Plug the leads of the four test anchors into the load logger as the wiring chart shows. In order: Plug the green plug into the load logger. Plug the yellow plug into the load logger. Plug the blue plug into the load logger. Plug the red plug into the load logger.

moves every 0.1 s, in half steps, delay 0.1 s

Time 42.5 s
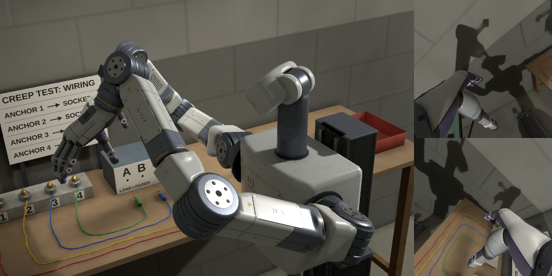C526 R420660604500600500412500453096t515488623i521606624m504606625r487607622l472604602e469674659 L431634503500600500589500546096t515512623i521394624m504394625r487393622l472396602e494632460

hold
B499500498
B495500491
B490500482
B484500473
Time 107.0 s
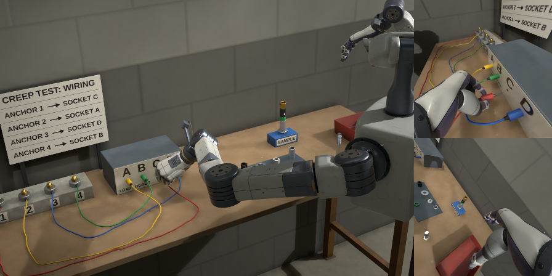C526 R630660732500600500420500561096t515488623i521606624m504606625r487607622l472604602e701674711 L451736660476587544588500547003t516466624i516440625m507455562r490457556l478459551e503688569

L493500510
L495500511
L496500512
L495498513
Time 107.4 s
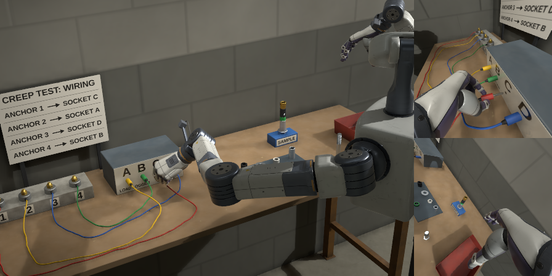C526 R630660732500600500420500561096t515488623i521606624m504606625r487607622l472604602e701674711 L450735661477587544588500547003t516466624i516440625m507455562r490457556l478459551e504688571

L496498516
L497500519
L498500517
L497500510
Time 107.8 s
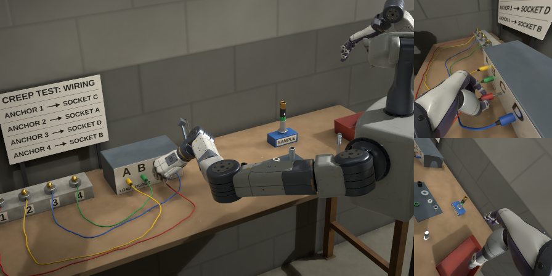C526 R630660732500600500420500561096t515488623i521606624m504606625r487607622l472604602e701674711 L449735664477587544588500547003t516466624i516440625m507455562r490457556l478459551e505688575

hold
Lt501490497i501511497
Lt502487496i502513496
Lt502482494i503517494m500500501
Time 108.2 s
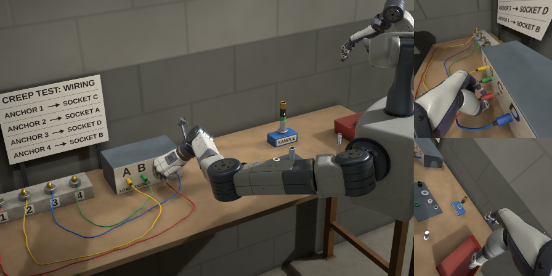C526 R630660732500600500420500561096t515488623i521606624m504606625r487607622l472604602e701674711 L448735665476587544588500547003t515465624i516440625m507455562r490457556l478459551e505688576

L500500504t504473489i505527488r500500501
L498500508t505466483i507533482
L500500509i507533482
Li507534482r500500499
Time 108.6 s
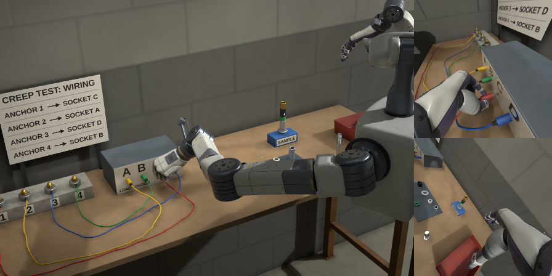C526 R630660732500600501420500561096t515488623i521606624m504606625r487607622l472604602e701674711 L448735666476587544588500547001t515464624i516441625m507455563r490457557l478459551e505688577

L499502506
L499500506
hold
hold
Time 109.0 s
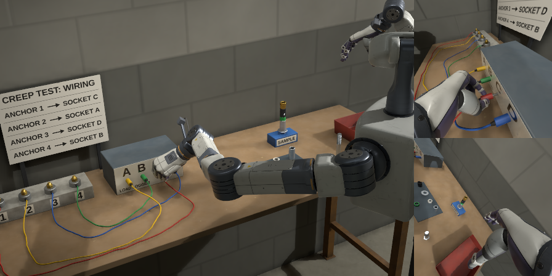C526 R630660732500600500420500561096t515488623i521606624m504606625r487607622l472604602e701674711 L448735666476587544588500547001t515463623i516441625m507455563r490457556l478459551e506688577

L500502509
L498500513
L496500516
L495502518
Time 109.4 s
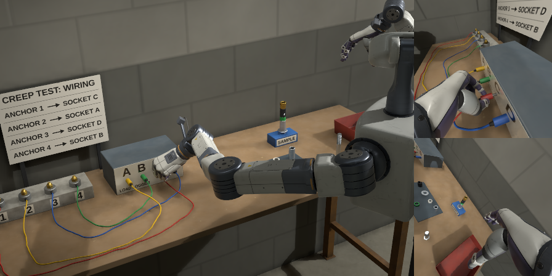C526 R630660732500600500420500561096t515488623i521606624m504606625r487607622l472604602e701674711 L448735667476587544588500547000t515463623i516441625m507455563r490457556l478459551e506688579

L494502521
L492502525
L491504527
L493514523t507473486i506528484
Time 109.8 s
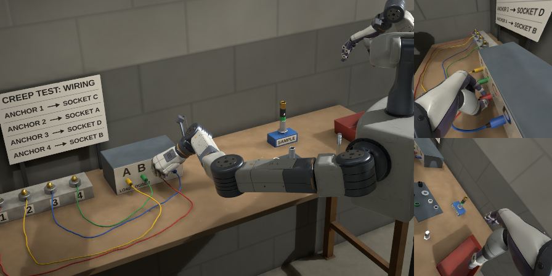C526 R630659731500600501420499560096t515488623i521606624m504606625r487607622l472604602e701674711 L447734669476586544588501547000t514460622i516445624m507455563r490457556l478459551e507688582

Lt503480490i505523487
Lt503485493i504518490r500500501
L504522497t500505503i500498501m499502511r500503510l501502509
L506522488t500501502i500501500m499502510r500503509l501502508
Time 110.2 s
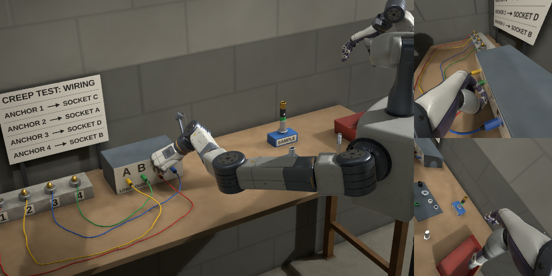C526 R631660731500600501420499561096t515488623i521606624m504606625r487607622l472604602e701674711 L446733672475586544588501547000t515456621i517447623m507455563r490457556l478459551e508687584

L506520488m500501506r500501505l500501505
L504514493
Ll500500499
Lt497499499r500500499
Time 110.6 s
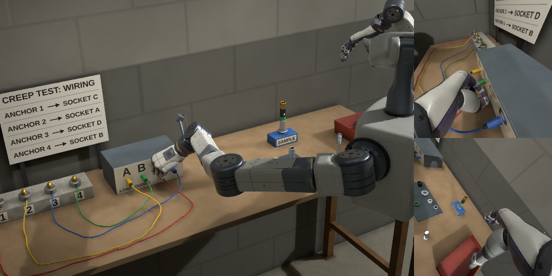C526 R630660732500600500420500561096t515488623i521606624m504606625r487607622l472604602e701674710 L446734670476586545589501546000t518458623i516444625m507457572r490460564l479461558e507688582

Lt497499499i500503499
Lt499500500i500501500
Lt500501500i500499500r500500501l500500501
Lt500503500i500496500
Lt499505500i499494500
Lt497520501i498482500m500500501r500500501
Lt496524501i499480500m500500502r500500501l500500501
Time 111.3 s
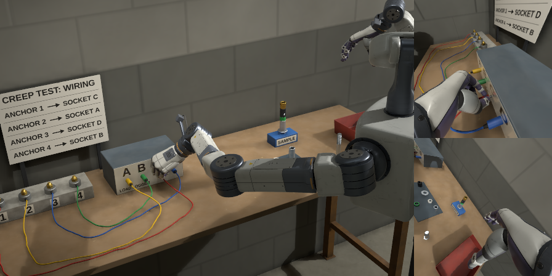C526 R630660732500600500420500561096t515488623i521606624m504606625r487607622l472604602e701674711 L446734670476586545588501547000t519461623i516441624m507457572r490460564l478461558e507688581

Lt496519501i499487501r500500501
Lt498505501i500498501r500500501
Lt500498500i500504500
Lt500496500l501500500
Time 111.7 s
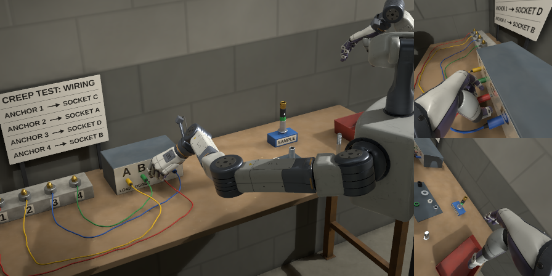C526 R630660732500600500420500561096t515488623i521606624m504606625r487607622l472604602e701674711 L447735670476587544588500547028t515483624i515423625m507457574r490460565l478461559e507688581

hold
hold
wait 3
L504500493
L506500485e492494480
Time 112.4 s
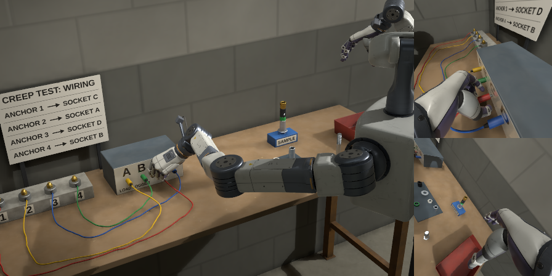C526 R630660732500600500420500561096t515488623i521606624m504606625r487607622l472604602e701674711 L447735670476587544588500547022t515479624i515427625m507457574r490460566l479461559e507688581

L509500478
L510500476
L509502482
L505502489
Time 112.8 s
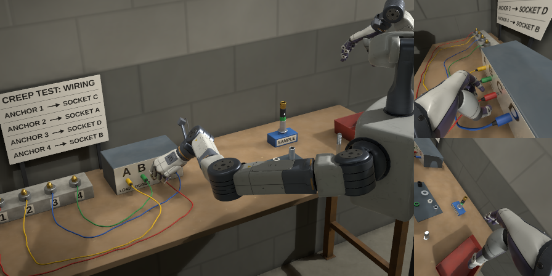C526 R630660732500600500420500561096t515488623i521606624m504606625r487607622l472604602e701674711 L449735665476586544588500547022t515479624i515427625m507457574r490460566l479461559e505688576

L502500496
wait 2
L500500500
L499500502
L496502507
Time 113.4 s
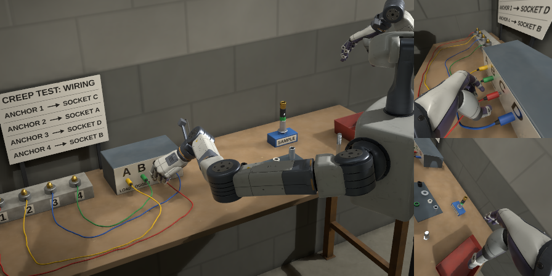C526 R630660732500600500420500561096t515488623i521606624m504606625r487607622l472604602e701674711 L449735664476587544588500547022t515479624i515427625m507457574r490460566l479461559e505688575

L493502514
L492502516
L494500512
hold
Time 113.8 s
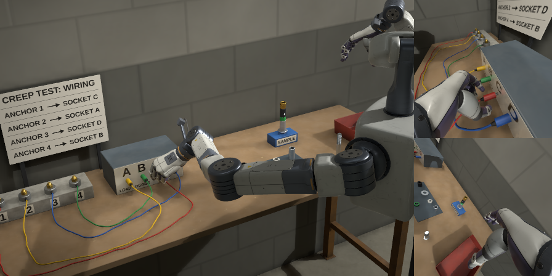C526 R630660732500600500420500561096t515488623i521606624m504606625r487607622l472604602e701674711 L448736667477587544588500547022t515479624i515427625m507457574r490460566l479461559e506688577

hold
L500500500
hold
Lt500496500i500504500
hold
Lt500496500
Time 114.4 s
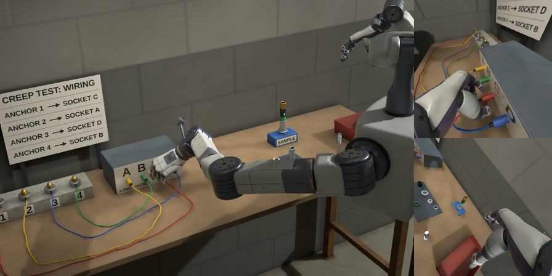C526 R630660732500600500420500561096t515488623i521606624m504606625r487607622l472604602e701674711 L447736667476587544588500547021t515479624i515428625m507457574r490460566l479461559e506688578

Lt500496500i500503500
Lt500496500i500503500
Lt500496500i500503500
Lt500496500i500503500
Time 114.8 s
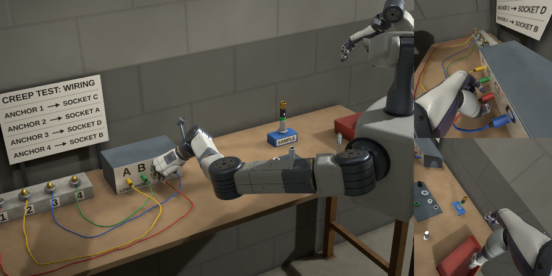C526 R630660732500600500420500561096t515488623i521606624m504606625r487607622l472604602e701674711 L447736667476587544588500547014t515473624i515432625m507457574r490460566l479461559e506688578

Lt500496500i500503500
Lt500496500i500503500
Lt500496500i500503500
Lt499500500i500503500
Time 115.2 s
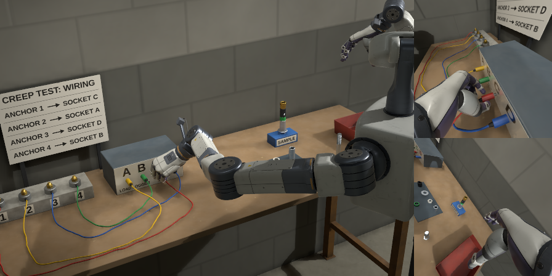C526 R630660732500600500420500561096t515488623i521606624m504606625r487607622l472604602e701674711 L447736667476587544588500547008t515469624i515436625m507457574r490460566l479461559e506688578

Lt500501500i500503501
Lt500495498i500503499
Lt501482495i502514495m499500498r500500498l500500498
Lt503469488i505526488m500500497r500500497
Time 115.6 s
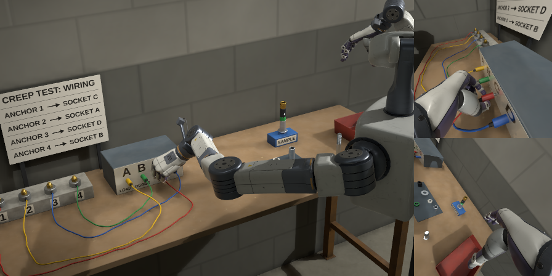C526 R630660732500600500420500561096t515488623i521606624m504606625r487607622l472604602e701674711 L447736667476587544588500547005t515468624i515439626m507457574r490460566l479461559e506688578

Lt505463482i507532483m500500497l500500497
Lm500500497r500500497
Li507532482m500500497r500500497l501499498
Lm500500497r500500497l501499498
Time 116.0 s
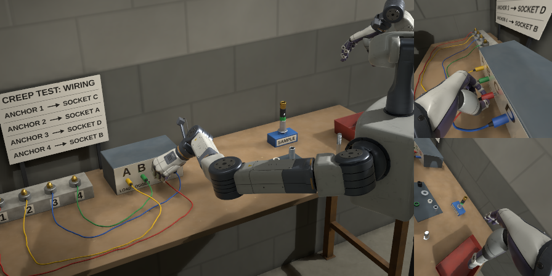C526 R630660732500600500420500561096t515488623i521606624m504606625r487607622l472604602e701674711 L448736667476587544588500547001t515464624i516440625m507457570r490460562l479461556e506688578

Lm500500497r500500497l500499498
hold
Lm500500497r500499497l500500498
L499498502
L499496506m500499497l500499498
